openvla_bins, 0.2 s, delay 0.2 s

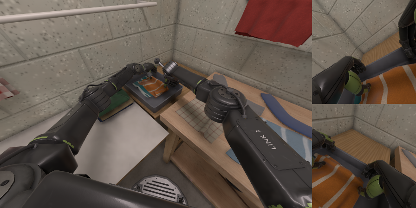R 80 -133 735, -25 52 81, 65 -53 54, 36, tips 15 21 124, 21 72 125, 4 72 125, -13 73 122, -27 75 110. L -22 -225 806, 25 32 91, -50 85 -16, 42, tips 15 -18 124, 21 -75 125, 4 -75 125, -13 -76 121, -28 -78 109. Base. Head 12 48. Camera 511, 0 -67 -75

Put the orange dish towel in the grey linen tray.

129 119 118 129 127 127 108 128 128 128 128 128 128 128 129 128 128 128 128 128 130 128 130 120 118 128 127 127 120 128 130 128 128 128 128 128 127 128 128 127 128 128 126 128 128 128 128 128 128
